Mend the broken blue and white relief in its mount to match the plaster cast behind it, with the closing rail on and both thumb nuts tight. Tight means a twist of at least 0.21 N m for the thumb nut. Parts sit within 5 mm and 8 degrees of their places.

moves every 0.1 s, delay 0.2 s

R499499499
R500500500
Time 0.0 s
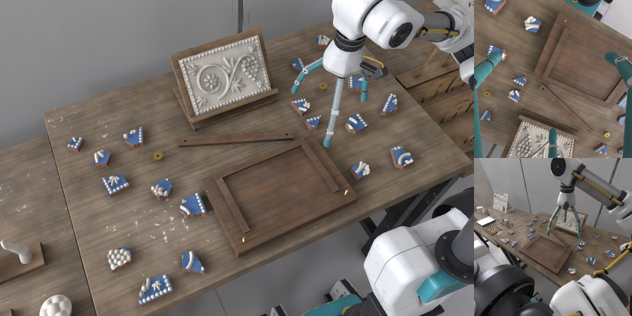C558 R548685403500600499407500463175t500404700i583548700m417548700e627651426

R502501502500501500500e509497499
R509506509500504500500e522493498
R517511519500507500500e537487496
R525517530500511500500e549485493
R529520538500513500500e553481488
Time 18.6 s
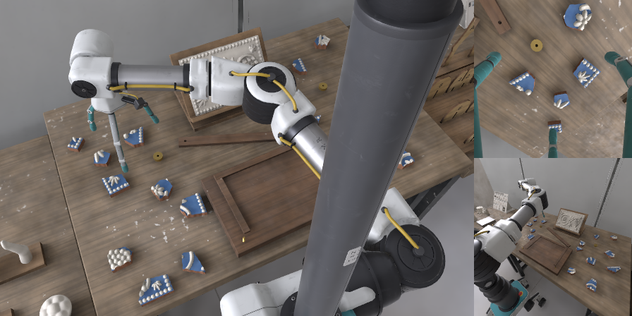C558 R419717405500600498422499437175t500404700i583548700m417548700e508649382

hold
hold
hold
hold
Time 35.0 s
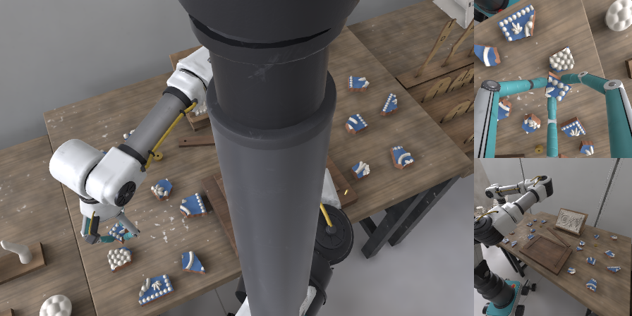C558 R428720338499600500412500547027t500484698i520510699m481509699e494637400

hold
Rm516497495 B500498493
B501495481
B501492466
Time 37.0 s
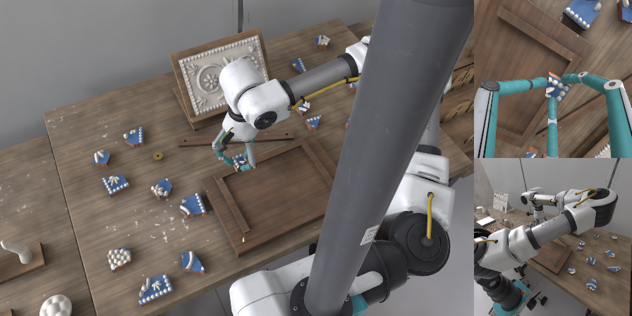C558 R496720388498600500453499588027t500484697i520510699m481510699e586637402

hold
hold
hold
Rm518497495
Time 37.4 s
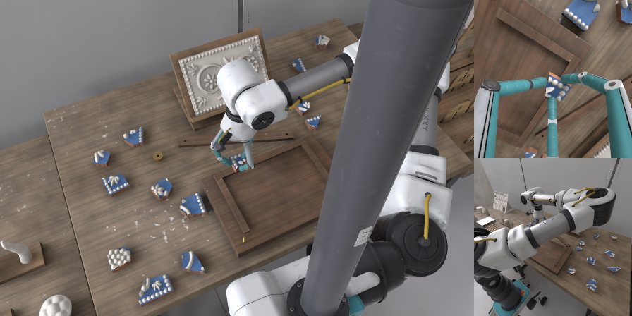C558 R495720388499600500453499588027t500483698i520510699m481510699e586637402

Re502501500
R499500499
Re502497499
hold
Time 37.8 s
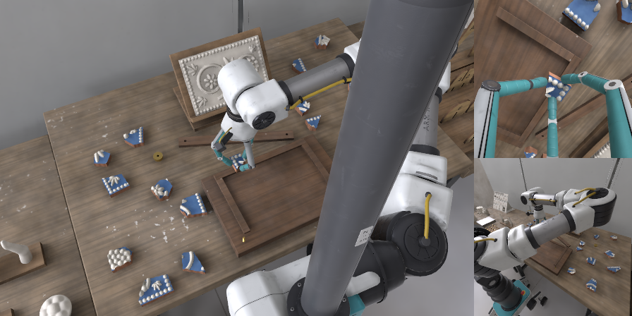C558 R496720388499600500453499588027t500484698i520510699m481510699e586637402

Re502493498
Ri481496495e502493498
Rt500501500e501492498
R500500498i481496494e501492498
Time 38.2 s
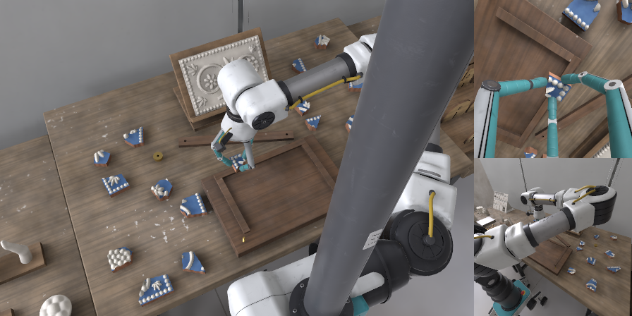C558 R495720388499600500453499588027t500484698i520510699m481510699e586636402

Re501492498
Re501491498
Re501490498
Re501489498
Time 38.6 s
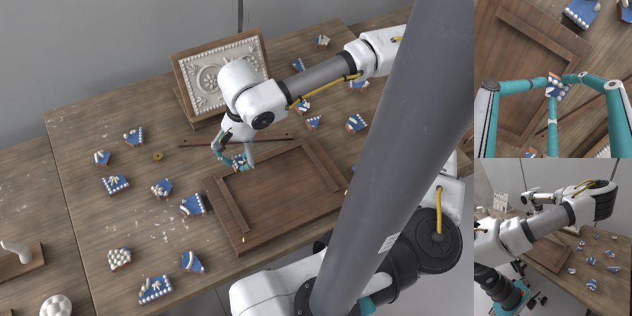C558 R496720388499600500453499588027t500483698i520510699m481510699e586632401

Re500489499
Re500488499
Re499487499
Re500488499
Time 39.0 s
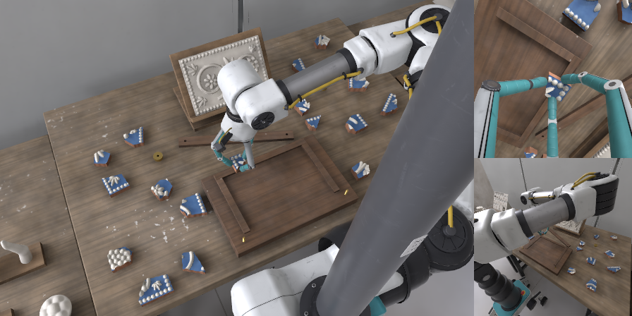C558 R496720388499600500453499588027t500483698i520510699m481510699e585628401

Re500488499
Re500488499
Ri480496494e499489500
Re499489500
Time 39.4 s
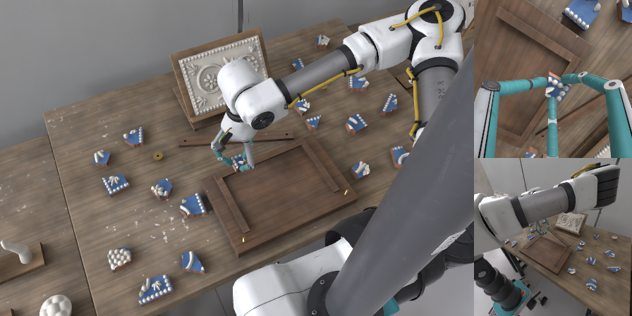C558 R496720388499600500453499588027t500483698i520510699m481510699e584624400

Re499488500
Re499488500
Re499488500
Re499489500
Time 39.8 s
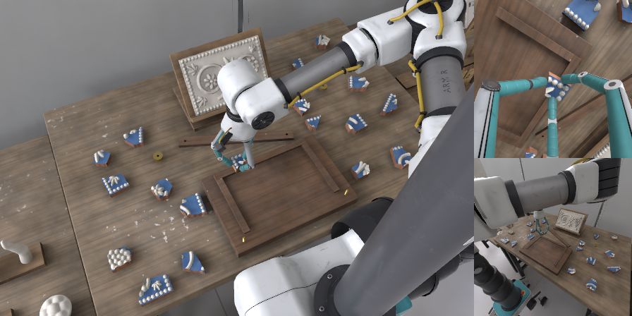C558 R496720388499600500453499588027t500483698i520510699m481510699e583619400

Rt500501500e499491499
Rm519497495e499491499
R499498498e498490499
Rm519497494e498489499
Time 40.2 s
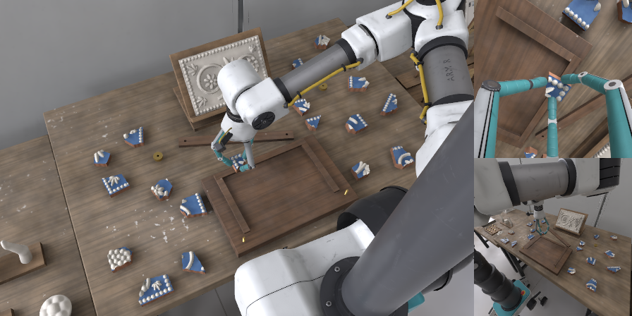C558 R496720388499600500453499588027t500483698i520510699m481510699e581615400

Re498489499
Re498489499
Re499491499
Re499492499
